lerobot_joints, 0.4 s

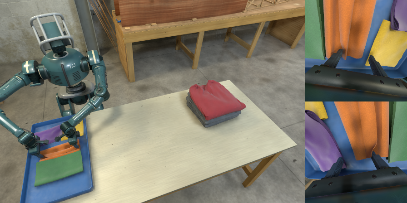R joints 91 44 -117 86 -78 73 -52, 459 -267 836, -21 0 -98, 98 0 -21, 80. L joints 80 0 -102 62 -83 81 -29, 460 -41 835, -20 0 -98, -98 1 20, 80. Torso joints 400. Base. Camera 1325 220 1938, -67 24 -70, 33 94 0
{"right_j1.pos": 91.2, "right_j2.pos": 43.6, "right_j3.pos": -117.3, "right_j4.pos": 85.7, "right_j5.pos": -78.4, "right_j6.pos": 73.1, "right_j7.pos": -51.8, "right_grip.pos": 73, "left_j1.pos": 79.8, "left_j2.pos": -0.2, "left_j3.pos": -101.5, "left_j4.pos": 61.5, "left_j5.pos": -83.0, "left_j6.pos": 80.8, "left_j7.pos": -29.3, "left_grip.pos": 73, "t1.pos": 400.5, "forward.pos": 0.0, "left.pos": 0.0, "turn_left.pos": 0.0}

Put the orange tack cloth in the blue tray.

{"right_j1.pos": 91.5, "right_j2.pos": 44.1, "right_j3.pos": -117.4, "right_j4.pos": 86.6, "right_j5.pos": -78.6, "right_j6.pos": 73.1, "right_j7.pos": -51.3, "right_grip.pos": 73, "left_j1.pos": 80.1, "left_j2.pos": 0.2, "left_j3.pos": -101.5, "left_j4.pos": 63.1, "left_j5.pos": -83.1, "left_j6.pos": 80.7, "left_j7.pos": -28.1, "left_grip.pos": 73, "t1.pos": 400.5, "forward.pos": 0.0, "left.pos": 0.1, "turn_left.pos": 0.0}
